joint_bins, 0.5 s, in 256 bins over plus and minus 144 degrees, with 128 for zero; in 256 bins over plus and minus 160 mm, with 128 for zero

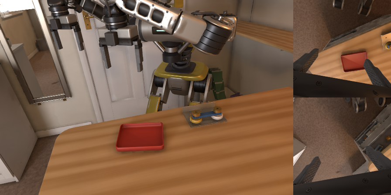R joints -4 118 26 114 -55 96 -146, 324 -334 998, 0 0 -100, 0 100 0, 110. L joints 96 3 -66 83 93 -115 82, 402 -34 971, 0 0 -100, 0 100 0, 110. Torso joints 264. Base. Camera 886 304 1189, -76 -41 -51, -43 90 -9

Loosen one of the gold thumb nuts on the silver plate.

128 128 128 128 128 128 128 255 128 128 128 128 128 128 128 255 128 128 128 137
